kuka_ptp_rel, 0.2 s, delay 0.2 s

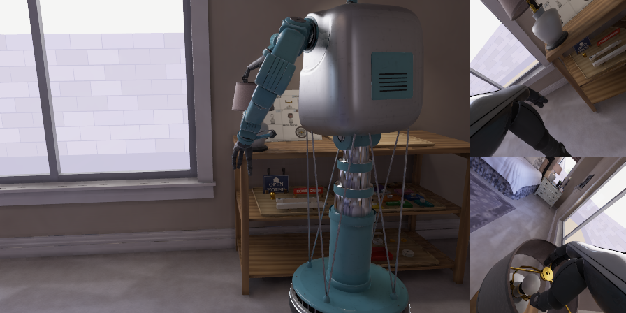R joints 99 -4 -92 71 82 -54 20, 502 164 1045, 0 0 -100, 53 85 0, 58, tips 15 11 124, 24 83 126, 6 84 125. L joints -57 37 11 123 12 -25 27, 191 375 739, 0 0 -100, -100 0 0, 96, tips 15 12 123, 21 -106 124, 4 -106 125. Torso joints 327. Base. Camera -1048 944 1097, 90 -39 -22, -40 -92 -2

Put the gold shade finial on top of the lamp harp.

R: PTP_REL {A1 0.09, A2 -0.94, A3 0.37, A4 -1.62, A5 0.47, A6 -0.29, A7 -0.88}
R: GRIP(58.2)
